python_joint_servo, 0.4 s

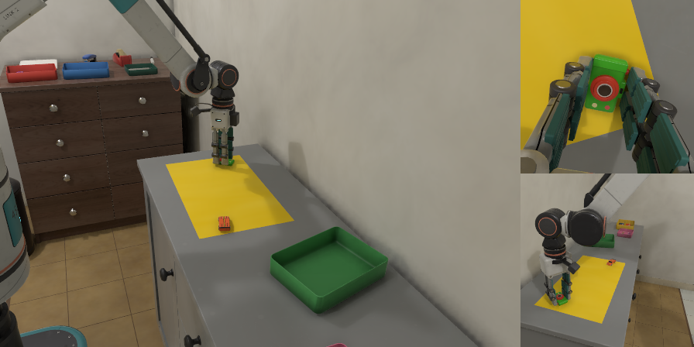R joints -11 58 141 0 90 47, 716 131 30, 0 0 -100, 60 80 0, 37. Torso joints 115. Camera 314 -1028 580, 37 81 -45, 92 -40 4
arm.servo_j([-0.188, 1.010, 2.461, 0.000, 1.566, 0.829])
arm.gripper.move(0.037)
torso.move(0.115)

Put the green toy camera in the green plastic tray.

arm.servo_j([-0.159, 0.863, 2.353, 0.006, 1.563, 0.783])
arm.gripper.move(0.022)
